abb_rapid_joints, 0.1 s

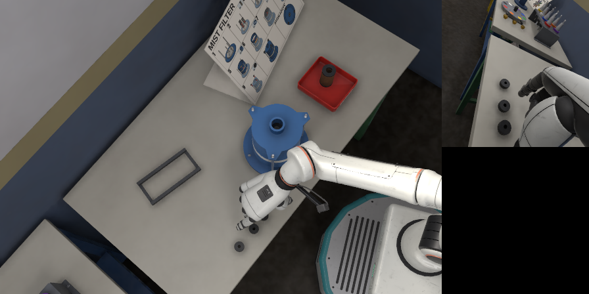R joints 7 -1 119 28 53 -92, 549 57 916, 0 0 -100, 71 70 0, 99, tips 22 -15 175, 22 149 176, 9 62 105, -14 57 94, -30 55 85. Torso joints 390. Camera 474 298 2308, 18 -27 -95, -95 -29 -9
MoveAbsJ [7.3,-1.2,119.1,27.7,53.2,-91.6], vmax, fine, tool0;
g_MoveTo 99.4;
Set_thumb [21.6,-15.5,175.1];
Set_index [21.6,148.6,176.0];
Set_middle [8.8,61.8,105.4];
Set_ring [-14.4,57.3,94.0];
Set_little [-30.4,55.4,84.8];
Set_torso [390.3];

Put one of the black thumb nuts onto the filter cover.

MoveAbsJ [7.4,-1.1,119.3,27.8,52.7,-91.2], vmax, fine, tool0;
g_MoveTo 92.1;
Set_thumb [21.5,-7.5,177.1];
Set_index [21.6,138.6,178.0];
Set_middle [8.8,61.7,105.3];
Set_ring [-14.4,57.1,93.4];
Set_little [-30.1,55.4,84.8];
